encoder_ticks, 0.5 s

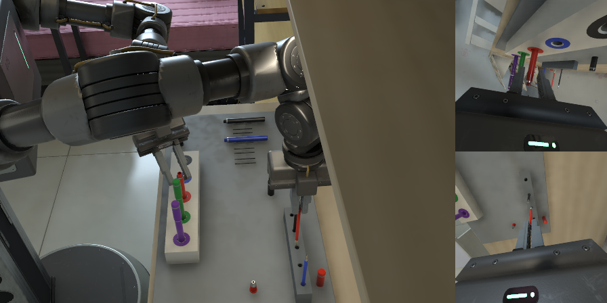R joints 125 31 -140 69 -72 38 -139, 608 -431 1070, 0 0 -100, 98 -18 0, 5. L joints 73 0 -82 108 -39 -34 93, 416 -237 1002, 20 -85 -50, 97 23 0, 26. Torso joints 720. Base. Camera 382 -942 1742, 14 70 -70, 97 -24 -4
3467,2406,450,2829,1225,2476,462,5,2877,2050,1114,3273,1600,1665,3105,26,720,0,0,2048

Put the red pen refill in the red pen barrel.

3597,2469,532,3240,1248,2320,431,0,2877,2050,1114,3272,1601,1667,3104,26,720,0,0,2048
